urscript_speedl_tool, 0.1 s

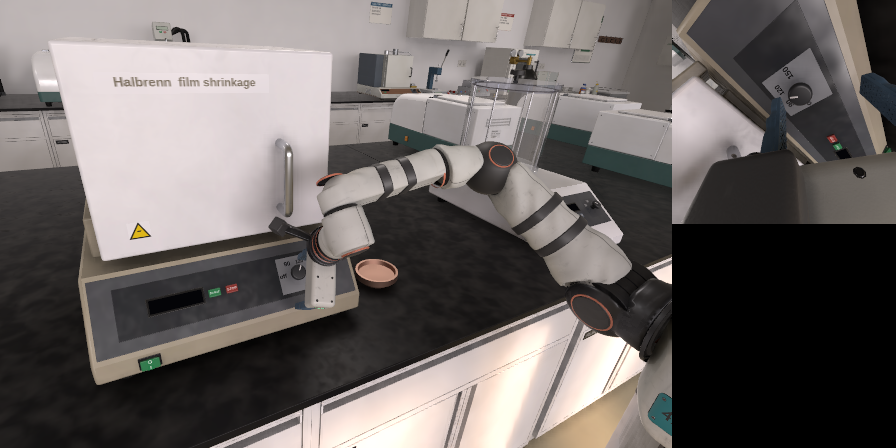R -43 392 650, -36 65 67, 2 73 -69, 85. Camera 559, 2 43 90, 100 -5 0

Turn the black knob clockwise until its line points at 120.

speedl(in_tool([0.013, -0.004, -0.115, 0.00, 0.00, 0.00]), a=5)
rq_move(6)
